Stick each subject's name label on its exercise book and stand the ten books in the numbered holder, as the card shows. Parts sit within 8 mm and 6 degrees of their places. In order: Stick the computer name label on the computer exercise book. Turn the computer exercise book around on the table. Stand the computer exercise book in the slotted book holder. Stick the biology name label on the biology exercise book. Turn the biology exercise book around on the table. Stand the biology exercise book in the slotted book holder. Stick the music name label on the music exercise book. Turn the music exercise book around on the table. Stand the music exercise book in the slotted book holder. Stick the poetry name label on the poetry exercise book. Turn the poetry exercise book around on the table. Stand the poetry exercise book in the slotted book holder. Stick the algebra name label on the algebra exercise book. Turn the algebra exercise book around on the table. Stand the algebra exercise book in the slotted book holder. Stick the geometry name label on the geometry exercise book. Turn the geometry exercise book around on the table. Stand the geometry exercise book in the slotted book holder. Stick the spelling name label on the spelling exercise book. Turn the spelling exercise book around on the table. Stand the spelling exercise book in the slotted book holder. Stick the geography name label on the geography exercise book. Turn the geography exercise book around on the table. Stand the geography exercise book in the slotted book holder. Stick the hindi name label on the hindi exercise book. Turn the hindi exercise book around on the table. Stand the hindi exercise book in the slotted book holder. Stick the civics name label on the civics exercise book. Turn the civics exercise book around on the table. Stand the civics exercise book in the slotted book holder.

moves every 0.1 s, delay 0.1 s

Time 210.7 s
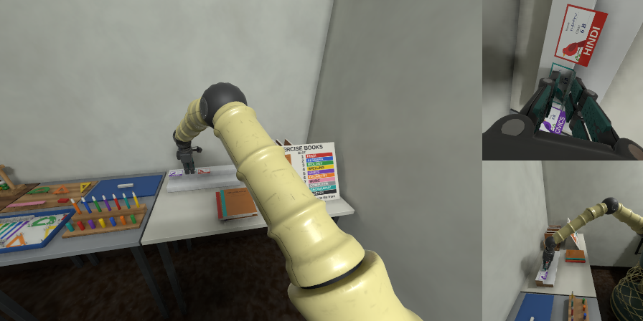C527 R428623464496597524515524404015e490516359 E471528

hold
R500500498493500499500
R500502497487500498485e507523517
R501504499486500497500
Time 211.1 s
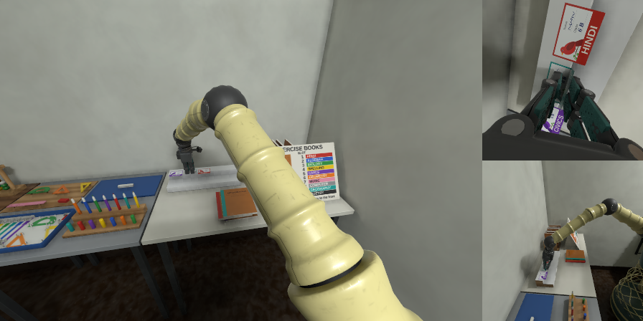C527 R428623463497598518516518403015e491518361 E471528

R501504501488500498500
R499501501493500499500
hold
hold
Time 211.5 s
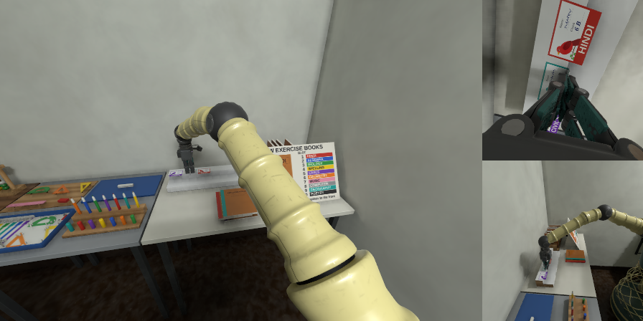C527 R428624463500600503516503401000e492528366 E471528

R500499501499500505500
R501497501498500510500
R502495501498500513500
R503493500498500512500
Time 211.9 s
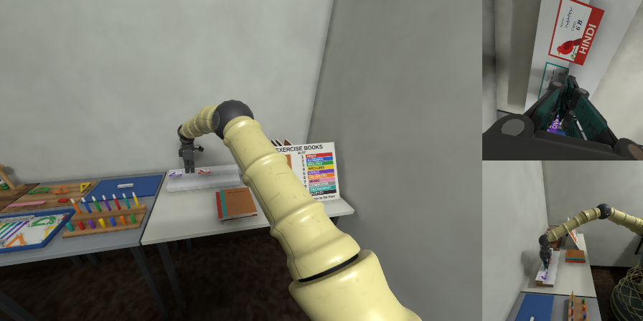C527 R428623463491600502516503401000e495527368 E471528

R502492500499500509500
R501488500499500505500
R499478500500500499500
R497471500501500494500
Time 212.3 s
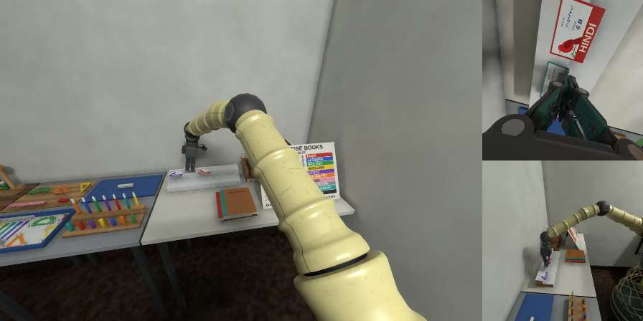C527 R429619464481598500516503401000e504523369 E471528

R497479499
hold
hold
hold
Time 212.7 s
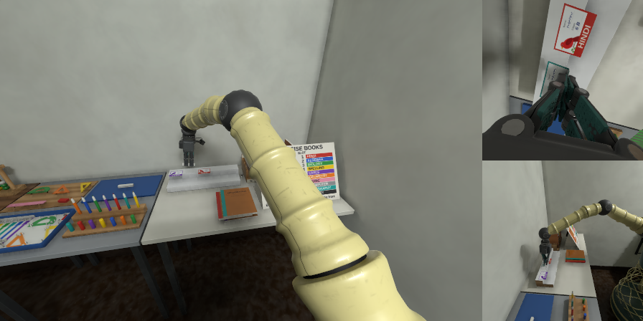C527 R428612464486599501516503401000e501521367 E471528

hold
R499498499
hold
hold
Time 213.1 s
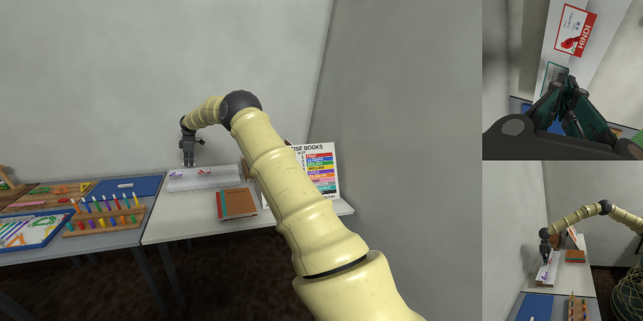C527 R428612464485599501516503401000e501521367 E471528

R499499499
hold
hold
R506486495497503499500
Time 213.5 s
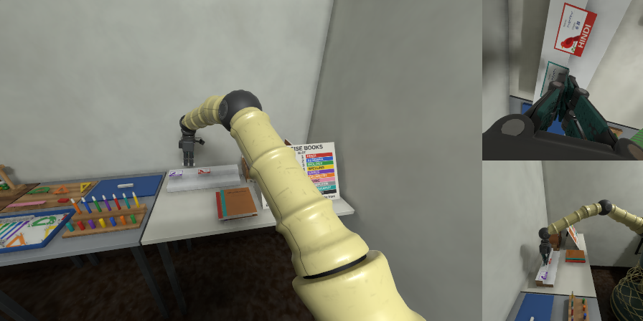C527 R428612463486599501516503401000e500521367 E471528

R513473490492507498500
R524469480485513496500e513489500
R534476472479518493500
R542483468479518489500
